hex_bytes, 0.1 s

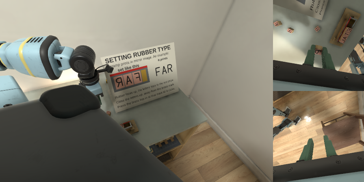R 460 342 -95, 0 100 1, 98 0 22, 29. L -171 421 346, -1 100 1, 48 1 -88, 19. Base. Head 42 46. Camera 1374, 0 72 69, 100 0 0

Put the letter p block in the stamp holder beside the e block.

800800800800800800BD98E19078648057E9848FFF800800800800800
